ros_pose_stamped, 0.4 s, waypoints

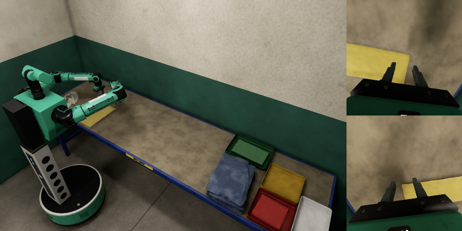R 658 -119 128, 0 0 -100, -100 1 0, 48. L 658 111 127, 0 0 -100, 100 -1 0, 48. Base. Camera -602 -1577 1470, 65 43 -63, 55 -84 0
right_pose: {position: {x: 0.6578, y: -0.1188, z: 0.1276}, orientation: {x: -0.705, y: 0.709, z: 0.001, w: 0.000}}
right_gripper: {position: 0.0479}
left_pose: {position: {x: 0.6579, y: 0.1111, z: 0.1266}, orientation: {x: -0.710, y: -0.705, z: -0.001, w: 0.001}}
left_gripper: {position: 0.0476}
base: {forward: 0.0000, left: 0.0000, turn_left: 0.000}

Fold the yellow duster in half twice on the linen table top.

right_pose: {position: {x: 0.6592, y: -0.1196, z: 0.1266}, orientation: {x: -0.705, y: 0.709, z: 0.002, w: 0.000}}
left_pose: {position: {x: 0.6591, y: 0.1106, z: 0.1257}, orientation: {x: -0.710, y: -0.705, z: -0.001, w: 0.002}}
base: {forward: -0.0243, left: 0.0092, turn_left: -0.003}
